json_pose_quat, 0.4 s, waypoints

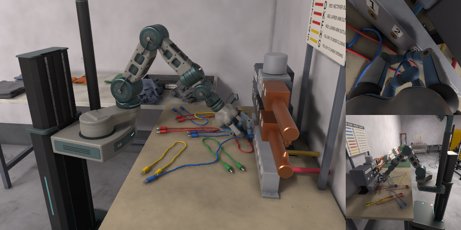R 656 195 41, 66 14 -74, 21 -98 0, 3, tips 0 -12 158, 24 0 157, 0 10 156, 23 0 98. Base. Camera 800 -962 601, -35 86 -38, 93 36 -2
{"arm": {"position": [0.656, 0.195, 0.041], "rotation": [0.039, -0.928, -0.097, -0.357], "gripper": 0.003, "thumb": [0.000, -0.012, 0.158], "index": [0.024, 0.000, 0.157], "middle": [0.000, 0.010, 0.156], "ring": [0.023, 0.000, 0.098]}, "base": [0.000, 0.000, 0.000]}

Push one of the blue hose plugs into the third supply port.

{"arm": {"position": [0.653, 0.192, 0.041], "rotation": [0.039, -0.928, -0.096, -0.358], "gripper": 0.000, "thumb": [0.000, -0.001, 0.154], "middle": [0.000, -0.004, 0.150], "ring": [0.023, 0.000, 0.099]}}
